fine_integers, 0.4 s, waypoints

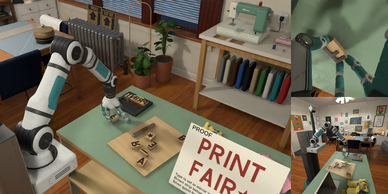R 586 121 37, 0 0 -100, -98 21 0, 41, tips 0 -45 148, 112 -36 129, 11 17 149, -12 17 149, -110 -35 130. Base. Camera -299 -827 1044, 65 52 -56, 63 -78 1
58630,12078,3694,19740,-24395,2,4137,0,-4493,14770,11151,-3647,12923,1132,1706,14893,-1154,1712,14883,-11021,-3536,13028,0,0,0

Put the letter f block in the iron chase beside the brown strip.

59596,11951,7881,17975,-25781,42,2516,0,-2656,13996,11114,-3606,12965,850,481,14277,-678,386,14158,-11186,-3580,12876,-4,-9,1
